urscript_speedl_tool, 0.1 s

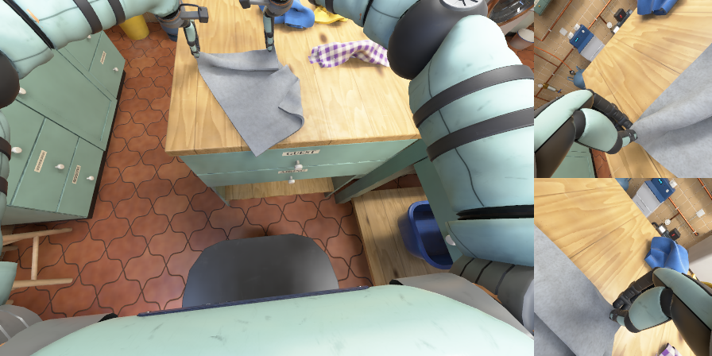R 17 351 531, 2 98 -18, -10 19 98, 1, tips 13 34 103, 16 48 105, 4 47 104. L -192 359 508, 1 100 -9, 10 -9 -99, 0, tips 15 -35 103, 17 -48 105, 3 -47 105. Base. Head -6 54. Camera 1219, 3 94 34, 100 -3 0

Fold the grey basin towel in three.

speedl(in_tool([-0.003, 0.012, -0.046, -0.11, -0.02, 0.00]), a=5) # right
rq_move(255) # right
set_thumb([0.000, 0.000, 0.000]) # right
set_index([0.000, 0.000, 0.000]) # right
set_middle([-0.002, -0.010, 0.001]) # right
speedl(in_tool([0.000, 0.000, 0.000, 0.00, 0.00, 0.00]), a=5) # left
rq_move(255) # left
set_thumb([0.000, 0.000, 0.000]) # left
set_index([0.000, 0.000, 0.000]) # left
set_middle([0.000, 0.000, 0.000]) # left
set_base([0.000, 0.000, 0.00])
set_head([0.00, 0.00])
